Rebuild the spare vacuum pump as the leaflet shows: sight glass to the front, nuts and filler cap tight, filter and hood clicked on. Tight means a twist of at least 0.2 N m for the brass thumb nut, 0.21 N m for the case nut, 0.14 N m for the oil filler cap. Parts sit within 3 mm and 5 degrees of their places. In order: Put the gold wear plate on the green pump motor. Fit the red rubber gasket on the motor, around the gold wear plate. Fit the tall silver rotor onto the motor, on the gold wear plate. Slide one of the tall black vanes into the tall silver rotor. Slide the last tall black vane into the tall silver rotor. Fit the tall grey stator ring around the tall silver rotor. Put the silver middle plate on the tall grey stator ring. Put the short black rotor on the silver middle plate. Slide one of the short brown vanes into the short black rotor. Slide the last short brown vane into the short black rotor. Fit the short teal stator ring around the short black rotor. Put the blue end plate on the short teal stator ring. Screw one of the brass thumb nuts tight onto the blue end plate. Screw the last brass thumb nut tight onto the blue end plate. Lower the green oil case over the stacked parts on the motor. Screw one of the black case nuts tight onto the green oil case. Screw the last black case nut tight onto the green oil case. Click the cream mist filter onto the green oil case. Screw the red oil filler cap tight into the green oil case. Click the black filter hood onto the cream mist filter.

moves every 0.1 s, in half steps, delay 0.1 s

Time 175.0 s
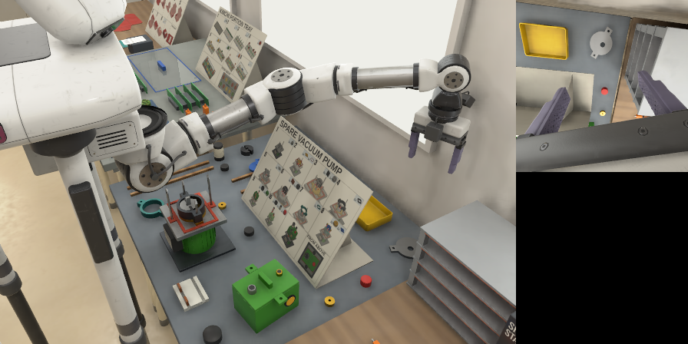C537 R599666469500600500574500433090e513624488

hold
R501514502
R501530502
R501552502
R500568503
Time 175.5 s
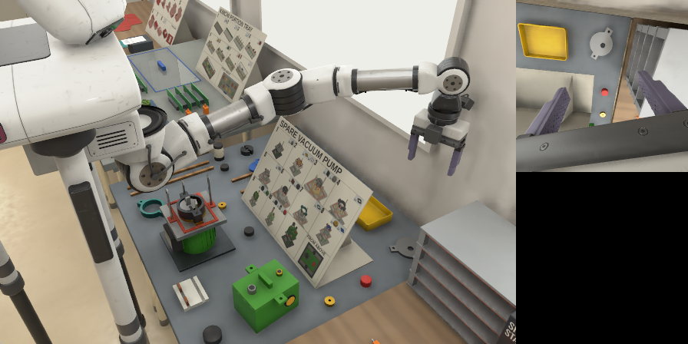C537 R600669470500600500574500433090e513625489

R498580501
R499586498
R502588499
R502586503
R500586503
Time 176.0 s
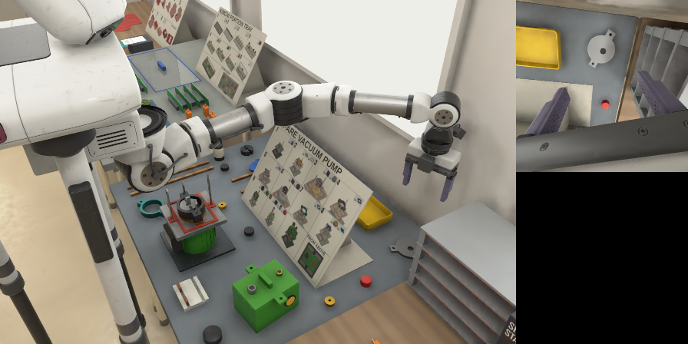C537 R600690470500600500574500433090e513636493

R500588503
R501582502
R501574502
R500556500
R500538500
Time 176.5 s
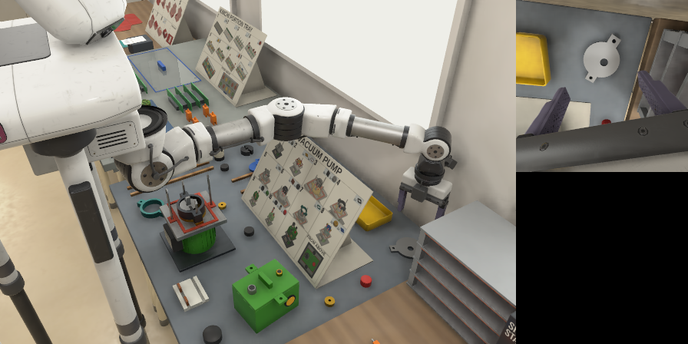C537 R600713471500600500574500433090e513647493

R500518500
hold
hold
R500500500
hold
Re503480498
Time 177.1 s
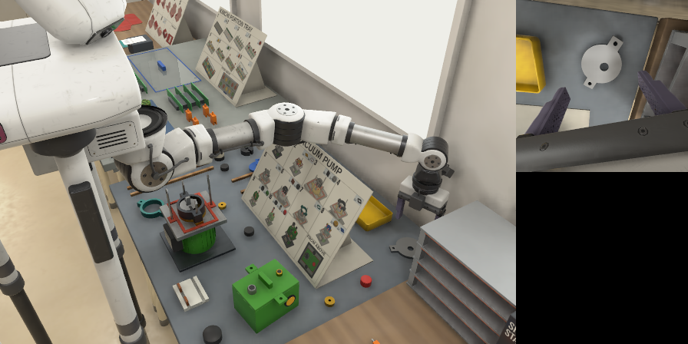C537 R600718470500600500574500433090e513649493

Re503462498
Re503454490
Re505452487
Re506456484
Re506454481
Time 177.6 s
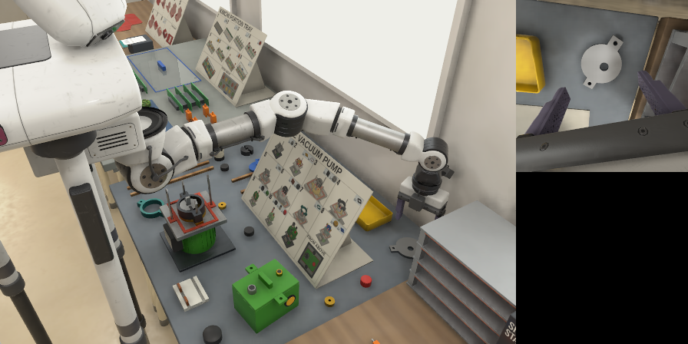C537 R600718470500600500574500433090e514641491

Re505462477
Re504462475
Re506464474
Re506466471
Re507470468
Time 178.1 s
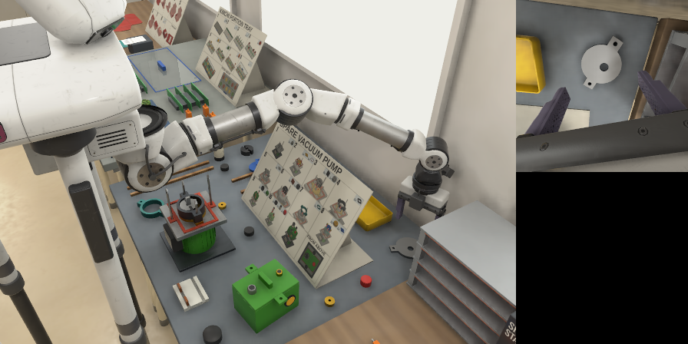C537 R600718470500600500574500433090e515630485

hold
hold
hold
hold
hold
R500516500
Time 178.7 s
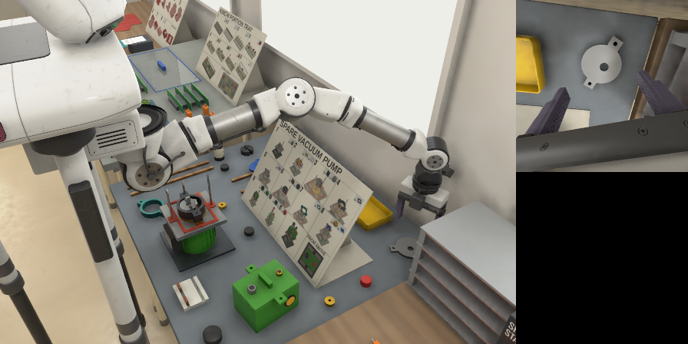C537 R600718470500600500574500433090e516626481

R500536500e503530508
R499560498e502550513
R499572498e502562513
R498570497e501564512
R500560500499498498500e500556510
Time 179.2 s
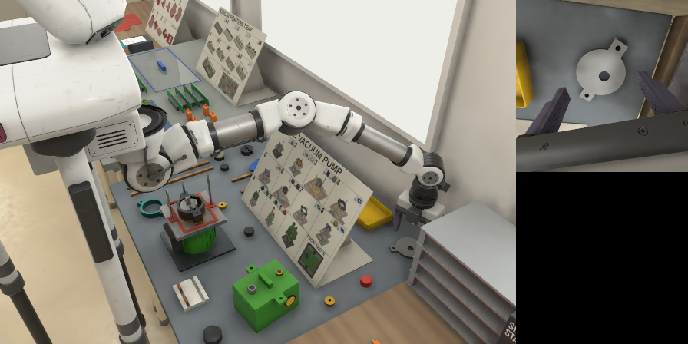C537 R599731470500600500574500433090e517636483

R501548502e499548508
R501534502
R501518502
hold
R500502500e496506505
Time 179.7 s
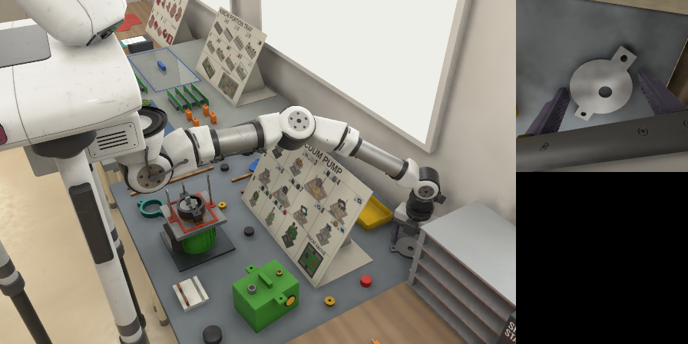C537 R600740470500600500575500433090e517647484

hold
R500502500500500500500
R500502500500500500460
R500502500500500500460
R500502500500500500460
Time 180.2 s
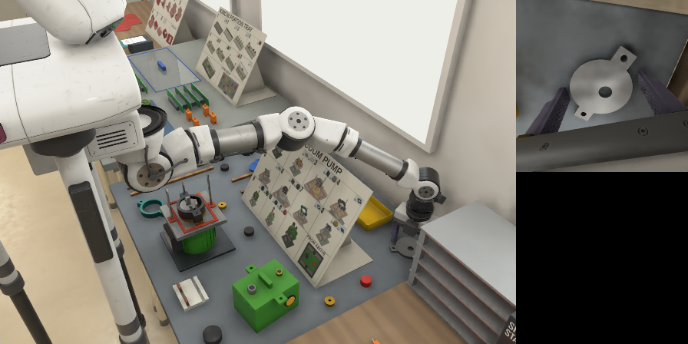C537 R600740470500600500575500433090e517648484

R500502500500500500460
R500502500500500500460
R500502500500500500490
R500502500500500500490
R500502500500500500490
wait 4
R500486500
R500466500
R501438502
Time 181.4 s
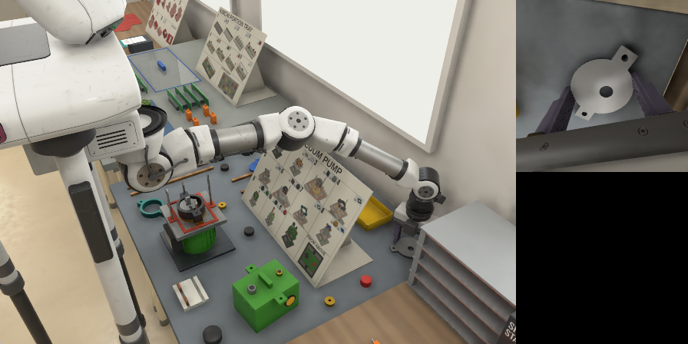C537 R599740470500600500575500433073e517647485

R500416503
R497402502
R496398501
R497398500
R499400498
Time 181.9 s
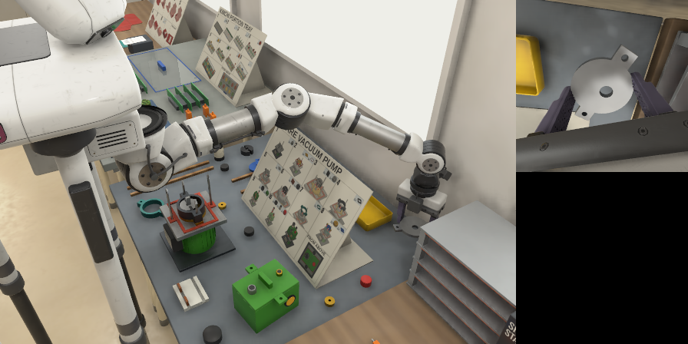C537 R599718471500600500575500433073e514633489

R500400500
R500400503
R501398502
R502398499e491454484
R502400496
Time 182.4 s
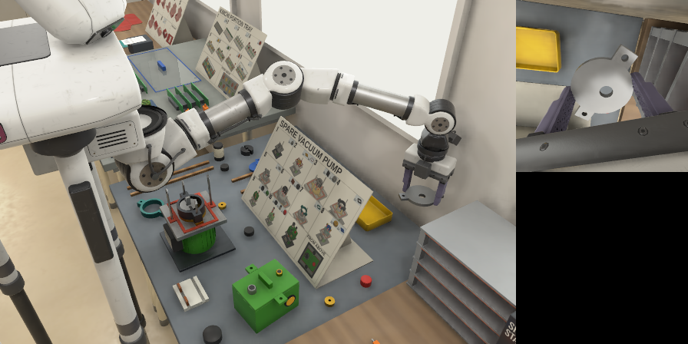C537 R599690471500600500575500433073e511620489

R496402498e493472493
R478410493500502500500e483474514
R461422486500508500500e470474534
R438448475500518500500e463488555
R422476470500526500500e458506569
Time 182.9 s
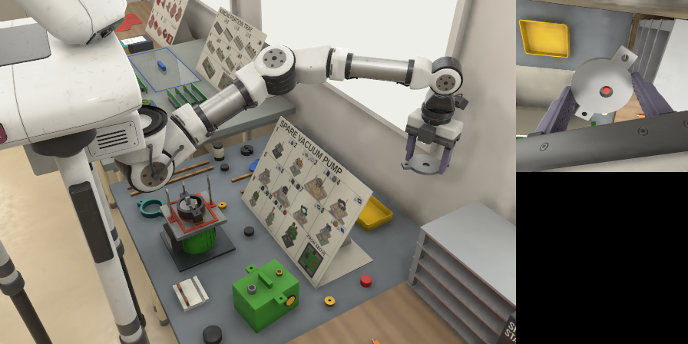C537 R595665469500600500573500431073e507611490

R418492470498532501500e459512566
R419498469500534503500
R426500469500536503500e467502543
R430502471498536501500e475518540
R435504475498534501500
